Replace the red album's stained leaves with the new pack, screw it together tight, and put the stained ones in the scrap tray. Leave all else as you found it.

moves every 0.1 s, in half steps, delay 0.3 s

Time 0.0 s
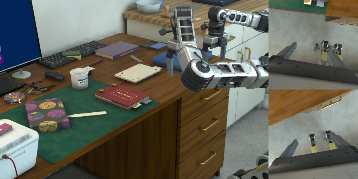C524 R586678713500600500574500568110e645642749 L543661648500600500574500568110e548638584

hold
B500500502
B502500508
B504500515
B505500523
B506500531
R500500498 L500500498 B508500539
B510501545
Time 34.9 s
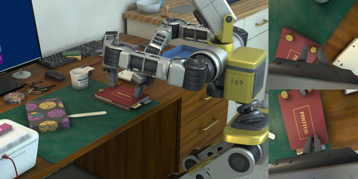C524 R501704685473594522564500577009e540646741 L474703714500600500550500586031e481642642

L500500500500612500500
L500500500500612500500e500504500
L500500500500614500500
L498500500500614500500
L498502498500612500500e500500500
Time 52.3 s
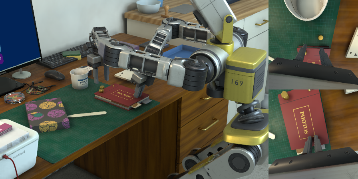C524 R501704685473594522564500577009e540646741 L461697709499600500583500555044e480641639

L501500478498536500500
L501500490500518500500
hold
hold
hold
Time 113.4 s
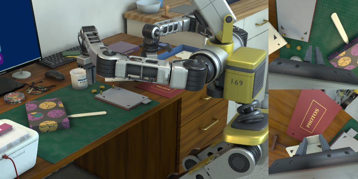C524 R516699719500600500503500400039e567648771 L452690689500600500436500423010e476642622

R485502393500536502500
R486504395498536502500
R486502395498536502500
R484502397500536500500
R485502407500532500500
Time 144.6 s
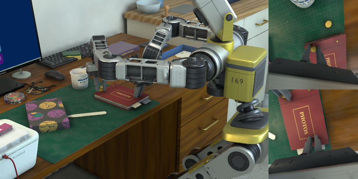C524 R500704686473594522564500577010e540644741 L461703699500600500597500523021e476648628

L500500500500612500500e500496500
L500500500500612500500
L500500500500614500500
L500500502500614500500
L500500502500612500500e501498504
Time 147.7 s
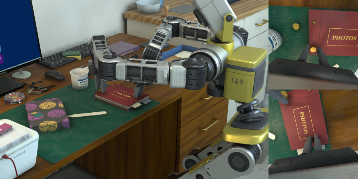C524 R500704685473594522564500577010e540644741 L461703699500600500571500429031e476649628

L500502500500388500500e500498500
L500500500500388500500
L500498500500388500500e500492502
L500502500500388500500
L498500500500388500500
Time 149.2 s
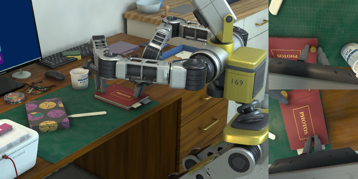C524 R500704685473594522564500577010e540644741 L461703699500600500430500571031e476647628

L498502498500458500500
L500500500
hold
L500500500500500500469
hold
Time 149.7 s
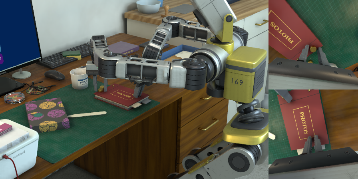C524 R500704685473594522564500577010e540644741 L461703699500600500400500504031e476647628

hold
hold
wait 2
L500500500500528500500
L500500502500560500500
L500500502500586500500e501496504
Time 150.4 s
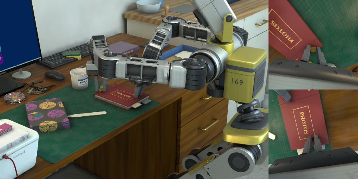C524 R500704685473594522564500577010e540644741 L461703699500600500400500503021e476647628

L500500500500602500500
L500500500500610500500
L500500500500612500500
L500500500500614500500e500498500
L500500500500614500500
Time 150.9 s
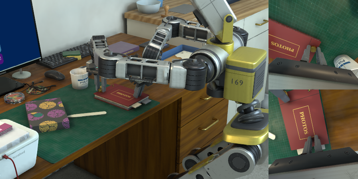C524 R500704685473594522564500577010e540644741 L461703699500600500418500558021e476647628

L500500502500612500500
L500500502500612500500
L500500502500614500500e500498502
L500500502500614500500
L500500502500612500500
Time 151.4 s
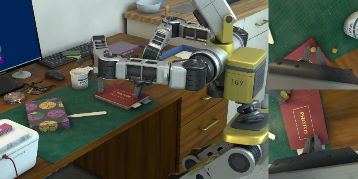C524 R500704685473594522564500577010e540644741 L461703699500600500509500600021e476648628

L500500502500612500500
L500500502500612500500e500498502
L500500500500612500500
L500500500500614500500
L500500500500614500500
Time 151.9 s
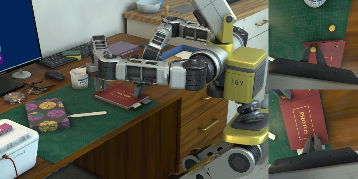C524 R500704685473594522564500577010e540644741 L461703699500600500591500542021e476648628

L500500500500612500500e500496502
L500500500500612500500
L500500500500612500500
L500500500500612500500
L498500500500614500500e500498500
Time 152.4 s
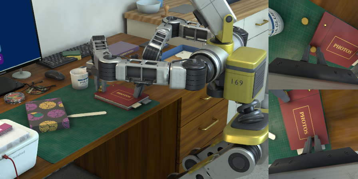C524 R500704685473594522564500577010e540645741 L461703699500600500582500443021e476648628

L498500500500614500500
L498500500500612500500
L500502500500612500500
L500500500500612500500e502498498
L500500500500610500500
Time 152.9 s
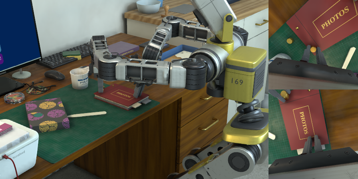C524 R500704685473594522564500577010e540644741 L461703699500600500491500400021e476649628

L498500500500594500500
L498500500500572500514
L498500500500542500510
hold
hold
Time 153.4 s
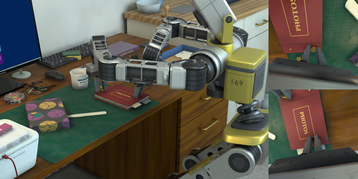C524 R500704685473594522564500577010e540645741 L461703699500600500412500452021e476649629

hold
hold
L500502500500472500500e500494500
L500502500500442500500
L500500500500414500500
L500500500500396500500e500498500
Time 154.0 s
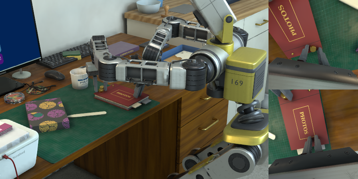C524 R500704685473594522564500577010e540645741 L461703699500600500405500469031e476650629

L498500500500390500500
L498500500500388500500
Re500504500 L498502500500388500500e500498500
L500502500500388500500
L500500500500388500500
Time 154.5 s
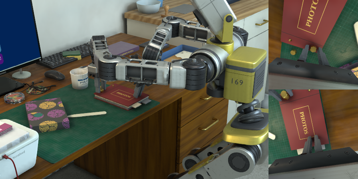C524 R500704685473594522564500577010e540644741 L461703699500600500455500411031e476649629

L500500500500386500500e500496500
L500502500500386500500
L500500500500388500500
L500500500500388500500e500498502
L500500500500388500500
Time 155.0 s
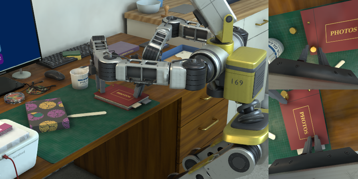C524 R500704685473594522564500577010e540644741 L461703699500600500555500416031e476649628

L500500500500388498500
L500500500500388498500e500496502
L500502500500388500500
L500500500500388500500
L500502500500386500500e500498500
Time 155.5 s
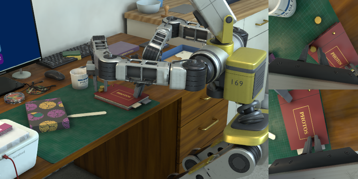C524 R500704685473594522564500577010e540645741 L461703699500600500600500505031e476649628

L500502500500386500500
L500502500500388500500
L498502498500388498500e500498500
L498500500500388500500
L500500500500388500500
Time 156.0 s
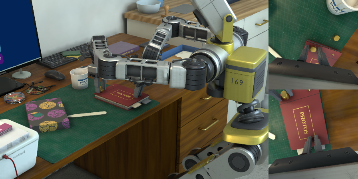C524 R500704685473594522564500577010e540644741 L461703699500600500546500589031e476648628

L500500500500388500500e500496500
L500500500500386500500
L500500502500386500500
L500502500500390500500e500496502
L498502500500406500500
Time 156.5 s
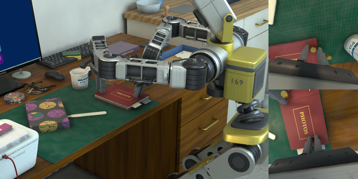C524 R500704685473594522564500577010e540644741 L461704699500600500446500584031e476647628

L498500500500428500500
L500500500500460500500
L500502500500486500500
hold
L498500500500500500469
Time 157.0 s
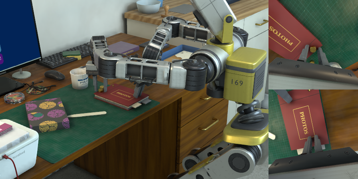C524 R500704685473594522564500577010e540644741 L461704699500600500400500510031e476647628

hold
L500500500
hold
hold
hold
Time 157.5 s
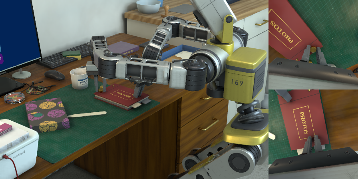C524 R500704685473594522564500577010e540644741 L461704699500600500400500503021e476647628

L498500500500528500500
L498500500500560500500
L498500500500586500500e500498500
L500500500500602500500
L500500500500610500500
L500500500500612500500
L500500500500612500500e500498500
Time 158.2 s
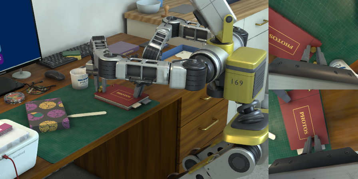C524 R500704685473594522564500577010e540644741 L461704699500600500409500541021e476647628

L500500500500612500500
L500500500500614500500
L502500500500614500500
L502500500500612500500e500498500
L500500500500612498500
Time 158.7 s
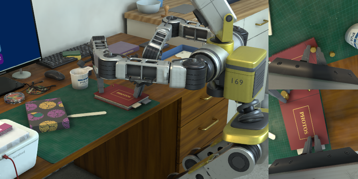C524 R500704685473594522564500577010e540644741 L461704699500600500488500599021e476647628

L500500500500614498500
L500500498500614500500e499500496
L500500498500612500500
L500500498500612500500
L500500500500612500500e500498502
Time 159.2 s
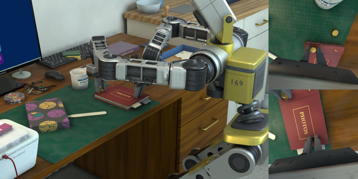C524 R500704685473594522564500577010e540645741 L461704699500600500580500560021e476648628

L500500500500612500500
L500500500500612500500
L498500500500614500500
L498500500500614500500e500496502
L498500500500612500500
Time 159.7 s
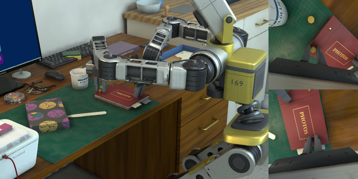C524 R500704685473594522564500577010e540645741 L461704699500600500592500461021e476648628

L498500500500612500500
L498500500500612500500
L498500500500612500500e500498502
L498500500500612500500
L498500502500614502500
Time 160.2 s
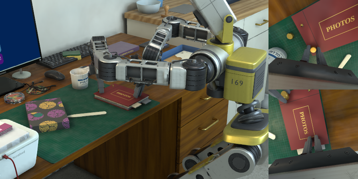C524 R500704685473594522564500577010e540644741 L461704699500600500513500401021e476649628

L498500502502610500500e500498502
L498500502502594500500
L500500502500574500515
L500500502500542500510
hold
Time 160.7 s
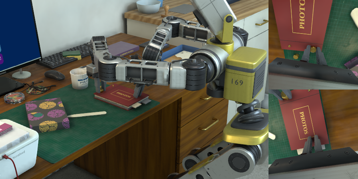C524 R500704685473594522564500577010e540644741 L461704699500600500421500439021e476649628

hold
hold
hold
L498502500500472500500
L498502500500442500500
L500502500500416500500e500496500
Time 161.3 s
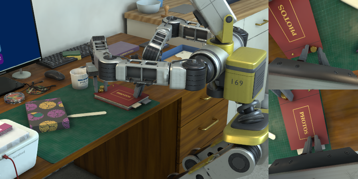C524 R500704685473594522564500577010e540644741 L461704699500600500405500469031e476649629

L500500500500398500500
L500500500500388500500
L500500500500386500500
L498502500500388500500e500494500
L498502500500388500500
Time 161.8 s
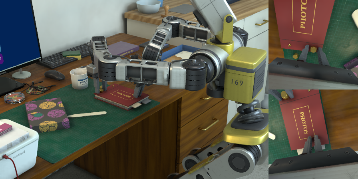C524 R500704685473594522564500577010e540644741 L461704699500600500437500422031e476649629

L500500500500388500500
L502500498500388500500
Re500506500 L500500500500388500500e500496500
L500502502500388500500
L500500502500386498500
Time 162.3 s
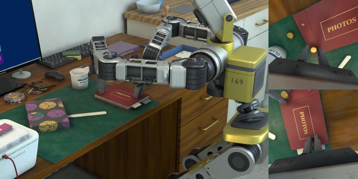C524 R500704685473594522564500577010e540644741 L461704699500600500536500407031e476649628

L500500500500386498500e500496502
L500500500500388500500
L500500500500388500500
L500500498500388500500
L498500500500388500500e500496502
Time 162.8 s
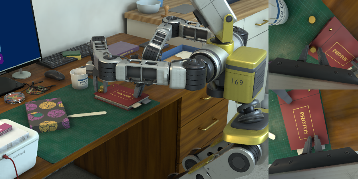C524 R500704685473594522564500577010e540644741 L461704699500600500599500485031e476649628

L500500500500388498500
L500500502500388498500
L500502500500386500500e500496502
L500502500500386500500
L500500498500388500500
